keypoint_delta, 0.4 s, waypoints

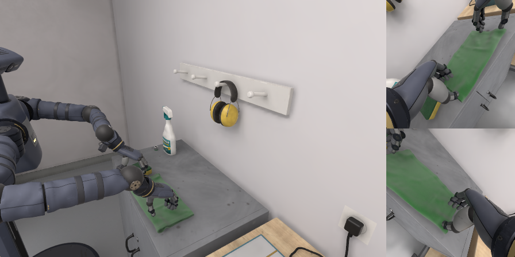R -117 581 624, 0 100 1, 71 -1 71, 46, tips 15 16 125, 21 77 125, 4 77 125, -12 78 122, -27 80 109. L -254 571 820, 4 100 -8, -100 3 -7, 40, tips 15 -20 125, 21 -74 125, 4 -74 125, -13 -75 121, -28 -77 109. Camera 645, 0 39 92, 100 0 0

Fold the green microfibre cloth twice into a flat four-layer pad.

R507501523484500521523498476t500499500i500501500m500501500r500501500l500501500 L477471523509503523501497473t500500500i500500499m500500500r500501500l500501500
